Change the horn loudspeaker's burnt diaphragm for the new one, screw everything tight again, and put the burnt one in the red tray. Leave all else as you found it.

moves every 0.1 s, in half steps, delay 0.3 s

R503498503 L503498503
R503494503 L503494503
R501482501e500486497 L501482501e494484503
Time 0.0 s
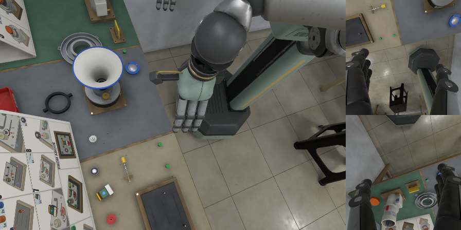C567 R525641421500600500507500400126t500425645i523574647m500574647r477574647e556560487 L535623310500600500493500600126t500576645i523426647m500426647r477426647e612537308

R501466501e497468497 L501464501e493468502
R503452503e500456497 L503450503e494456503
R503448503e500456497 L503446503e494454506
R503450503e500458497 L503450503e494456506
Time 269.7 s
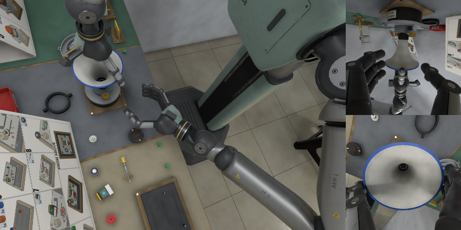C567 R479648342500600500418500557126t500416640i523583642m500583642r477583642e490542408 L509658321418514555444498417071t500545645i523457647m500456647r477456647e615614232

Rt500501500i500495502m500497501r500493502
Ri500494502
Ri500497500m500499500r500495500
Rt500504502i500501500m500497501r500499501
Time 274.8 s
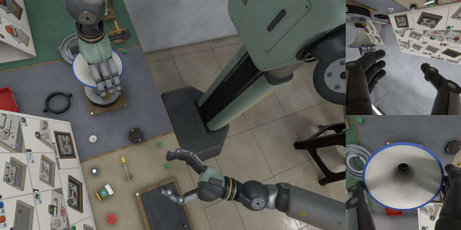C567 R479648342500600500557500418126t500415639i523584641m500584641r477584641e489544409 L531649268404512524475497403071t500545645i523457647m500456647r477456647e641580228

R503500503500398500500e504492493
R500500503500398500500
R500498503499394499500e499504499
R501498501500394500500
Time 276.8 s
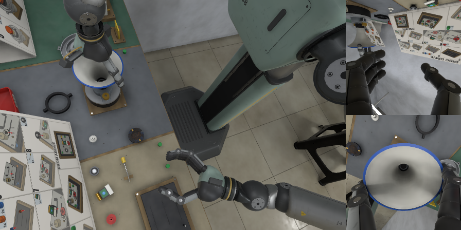C567 R479648341500600501417500556126t500420642i523574646m500580644r477578644e493537405 L531649268404512524475497403071t500545645i523457647m500456647r477456647e641580228

R503500503499582501500r500495500
R502498504499600501500t500503502i500496501m500495502r500498501
R503498503500606500500t500509504i500492501m500493503r500496502
R503498503500606500500t500515506i500490502m500490504r500494503
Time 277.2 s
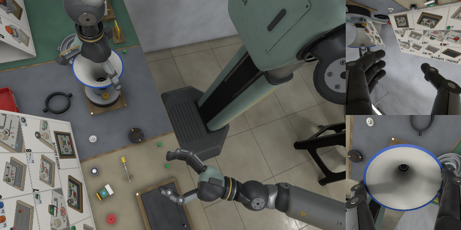C567 R478649341500600501432499573126t500419642i523574646m500580643r477574646e492538405 L531649268404512524475497403071t500545645i523457647m500456647r477456647e641580228

R503500500500606500500r500492503
R501500501500606500500t500514505i500491502m500490504r500491503
R503498503500604500500e492522503
R504500501500606500500m500490504
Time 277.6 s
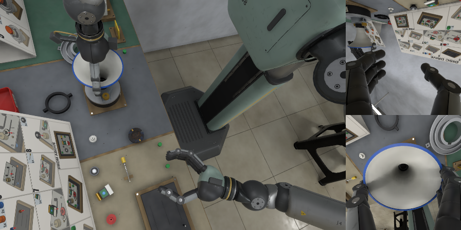C567 R478648342500600500503500600126t500422643i523570647m500578644r477573647e489544408 L531649268404512524475497403071t500545645i523457647m500456647r477456647e641580228

R503500500501604501500
R503500500501604501500e494518497
R503498500500606500500e501500493
R503498500500606500500
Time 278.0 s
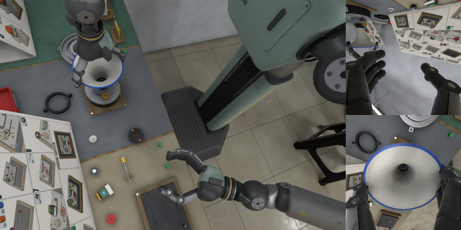C567 R479648342500600500573500568126t500422643i523569647m500577645r477572647e487549411 L531649268404512524475497403071t500545645i523457647m500456647r477456647e641580228

R501500499500604500500e500502494
R501498499500604500500e501496493
R501498499500606500500e501500493
R501498499500606500500e501498496
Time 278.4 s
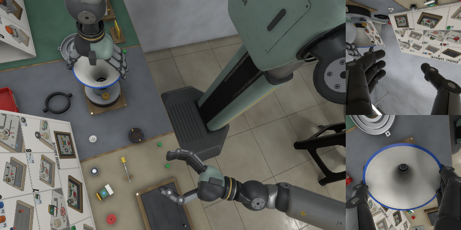C567 R479648342500600500600500497126t500422643i523569647m500577645r477572647e486551411 L531649268404512524475497403071t500545645i523457647m500456647r477456647e641580229

R500498500500604500500m500492503r500494502
R500498500500606500500e500500494
R500498500500606500500e503494494
R500498500500606500500e501498496
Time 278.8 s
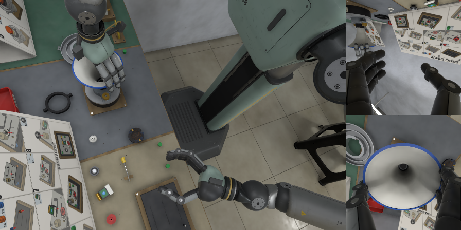C567 R479648342500600500569500428126t500422643i523569647m500576645r477571647e486550411 L531649268404512524475497403071t500545645i523457647m500456647r477456647e641580229

R499498501500606500500e501498496
R499498501500606500500
R500498503500606500500e500502497
R500500503499604501500e501496499
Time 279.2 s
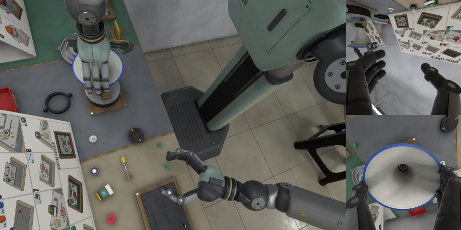C567 R479648342500600500498500400126t500421643i523568647m500576645r477571647e486551410 L531649268404512524475497403071t500545645i523457647m500456647r477456647e641580228

R500498503500598500500t500511505i500495502m500495503r500496502
R500498503500560500500t500504502i500498501m500498501r500499501
Rt500499500i500501500m500499500r500500501
Rm500500499r500499500
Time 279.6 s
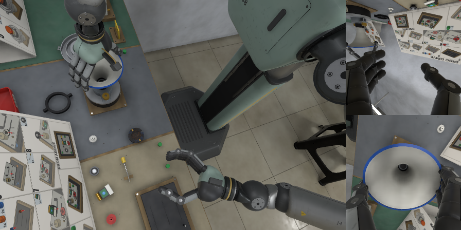C567 R479648341499600501428500430126t500421643i523568647m500576645r477571647e486550410 L531649268404512524475497403071t500545645i523457647m500456647r477456647e641580228

Rm500501499r500500499
R502498504500498500500t500500501i500501500r500501499
R502498504500490500500t500498499i500503500m500503498r500503498
R503498503500454500500t500496497i500509498m500507496r500507497e504488496
R503498503500416500500t500494495i500514494m500510494r500509495
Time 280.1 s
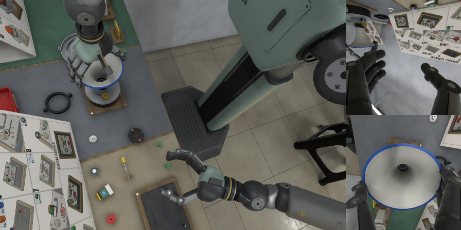C567 R478648341500600501417500444126t500419642i523570647m500578644r477573647e486552410 L531649268404512524475497403071t500545645i523457647m500456647r477456647e641580228

R501498501499400499500t500496496i500510495m500507496r500508496e510476493
R501500501499396499500t500499499i500505497m500503498
R501498501500396500500
R501498501500396500500m500499501e510476490
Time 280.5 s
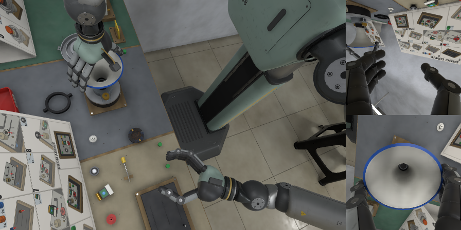C567 R479648342500600501439501421126t500415640i523579644m500584641r477579644e487550410 L531649268404512524475497403071t500545645i523457647m500456647r477456647e641580228

R502498504500396500500m500498502
R502498504500396500500m500497502
R500500503500396500500e512476490
R500498503499396499500
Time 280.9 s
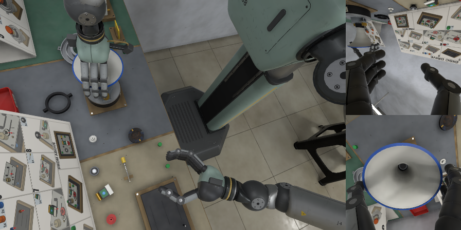C567 R479648341500600501512501401126t500414639i523584642m500587639r477583641e489545408 L531649268404512524475497403071t500545645i523457647m500456647r477456647e641580229

R503498503499396499500
R501498501500396500500e507490493
R500498503500396500500
R500498503500396500500e499502499
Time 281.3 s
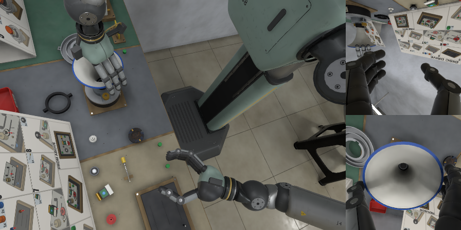C567 R479648342500600500579500438126t500414639i523584642m500584640r477583641e491539407 L531649268404512524475497403071t500545645i523457647m500456647r477456647e641580228

R502498504500396500500
R502500504500398500500e499504499
R501498501500398500500
R501500501500396500500e497506500
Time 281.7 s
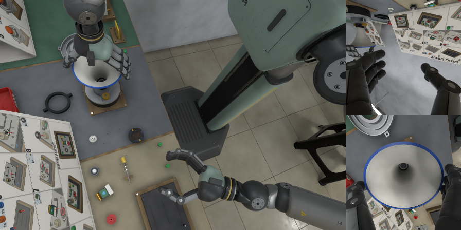C567 R479648341500600500599500512126t500414639i523584642m500584641r477583641e492538406 L531649268404512524475497403071t500545645i523457647m500456647r477456647e641580228

R501498501500394500500
R502500504499396499500e497504500
R502498504500396500500
R502498504500396500500e497506500
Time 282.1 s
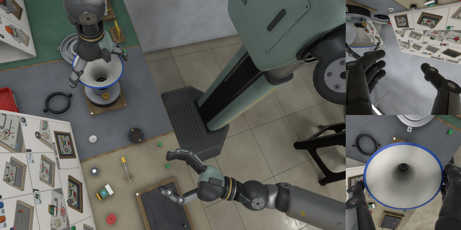C567 R479648341500600500562500578126t500414639i523584642m500584641r477583641e493538406 L531649268404512524475497403071t500545645i523457647m500456647r477456647e641580229

R501496501500396500500
R501500501499394499500t500502501i500495503m500499501r500497502e497506500
R501498501500396500500t500505503i500492504m500495503r500494503
R502500504500404500500i500492504r500493504e497506500
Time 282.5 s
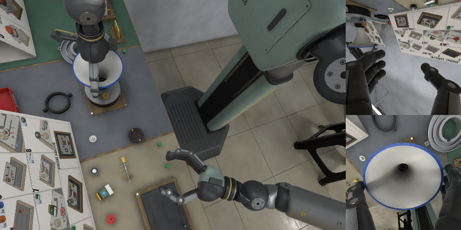C567 R479648342500600501490499599126t500414639i523584642m500584641r477583641e493537405 L531649268404512524475497403071t500545645i523457647m500456647r477456647e641580228

R502498504500438500500i500493503m500495503r500494503
Rt500504503i500494502m500496503r500495503
Ri500501500m500496503r500495502
R501498501499500501500t500505503i500502500m500495503r500501500
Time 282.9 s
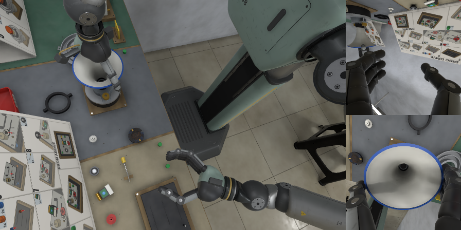C567 R479648341500600501424500565126t500417641i523577645m500581643r477579644e493537405 L531649268404512524475497403071t500545645i523457647m500456647r477456647e641580228

Rt500506502m500493501r500501499
Rt500504502i500498501m500496502r500498501
R501500501500508500500t500508503i500494502m500493503r500492503
R501500501500544500500t500517506i500489504m500488505r500487505
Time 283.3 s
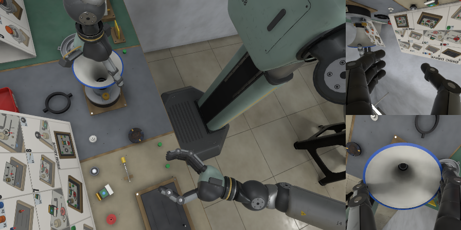C567 R479648342500600501418500557126t500420643i523576646m500577646r477575646e493538406 L531649268404512524475497403071t500545645i523457647m500456647r477456647e641580228

R503500503500582500500t500526507i500486504m500482505r500484505
R503500503499600499500r500484505
R503502503500604500500m500483505
R503502503500606500500i500489503m500484505
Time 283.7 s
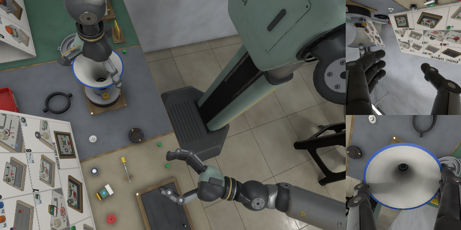C567 R479648342500600501426499567126t500423644i523574647m500576646r477574646e492539406 L531649268404512524475497403071t500545645i523457647m500456647r477456647e641580228

R503500500500606500500
R503500500500604500500
R501502501500604500500
R501502501500606500500e492522503
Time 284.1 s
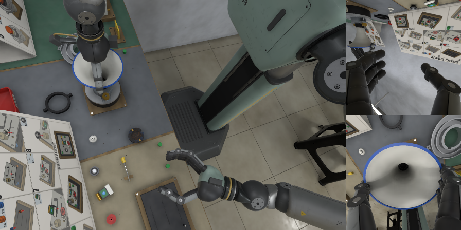C567 R479648342500600500494500600126t500424644i523572647m500575646r477573647e489544409 L531649268404512524475497403071t500545645i523457647m500456647r477456647e641580229

R501502501500606500500
R503500500501604501500e498506496
R503500500501606501500e501500493
R503502500500606500500e503496491
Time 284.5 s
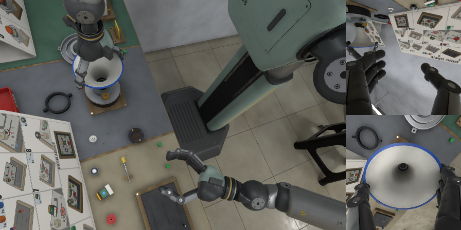C567 R479648342501600500566500575126t500424644i523572647m500575646r477573647e487550411 L531649268404512524475497403071t500545645i523457647m500456647r477456647e641580228

R503502500500606500500e500500497
R503500500500604500500
R501500501500604500500e500502494
R501500501500604500500e501498496
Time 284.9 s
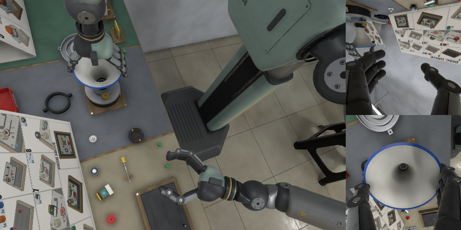C567 R479648342500600500600500506126t500424644i523572647m500575646r477573647e487550411 L531649268404512524475497403071t500545645i523457647m500456647r477456647e641580228

R501500501501606501500e503496494
R501500501500606500500e501498496
R501502501500604500500
R501502501500604500500e500500494
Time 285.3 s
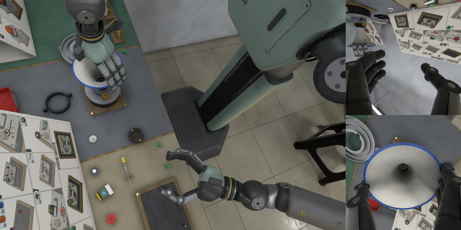C567 R479648342500600500576500435126t500424644i523572647m500574646r477572647e486551411 L531649268404512524475497403071t500545645i523457647m500456647r477456647e641580228

R501500501500606500500
R501500501501604501500e501498493
R501502501500604500500e503496494
R501502501500606500500
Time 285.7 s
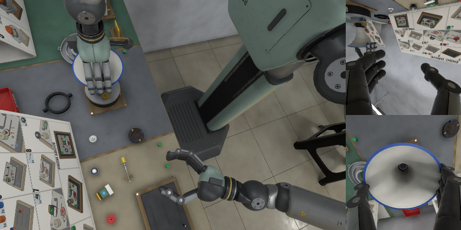C567 R479648342500600500507500400126t500424644i523572647m500574646r477572647e486551411 L531649268404512524475497403071t500545645i523457647m500456647r477456647e641580228

R501500501500598500500t500518506i500493502m500489504r500490503
R501500501500560500500t500506502i500498501m500496501r500497501
R501500501500520500500t500499500i500501500m500501500r500500501
R503500503r500501500
